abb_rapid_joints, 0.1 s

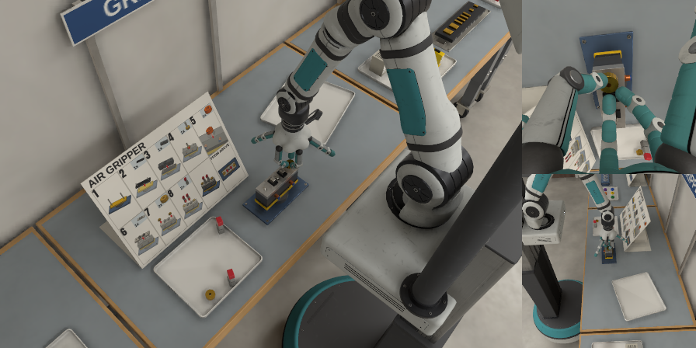R joints 3 25 133 0 23 -122, 432 -19 127, -1 0 -100, -49 87 0, 16, tips 0 -16 146, 113 -36 129, 10 13 147, -9 13 146, -112 -36 129. Torso joints 830. Base. Camera -55 656 1217, 38 -44 -81, -74 -67 1
MoveAbsJ [2.9,25.1,132.7,-0.4,22.9,-122.1], vmax, fine, tool0;
g_MoveTo 16.5;
Set_thumb [0.0,-16.4,146.1];
Set_index [113.0,-36.4,129.2];
Set_middle [9.9,13.1,146.6];
Set_ring [-9.2,13.0,146.4];
Set_little [-112.2,-36.3,129.5];
Set_torso [830.0];
Set_base [0.0,0.0,0.0];

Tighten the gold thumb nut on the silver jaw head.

MoveAbsJ [2.8,24.8,133.0,-0.2,22.4,-149.7], vmax, fine, tool0;
g_MoveTo 17.2;
Set_thumb [0.0,-16.6,146.2];
Set_middle [10.1,13.7,146.4];
Set_ring [-9.4,13.4,146.6];
Set_little [-112.7,-36.4,129.0];
Set_base [0.1,-0.2,0.0];
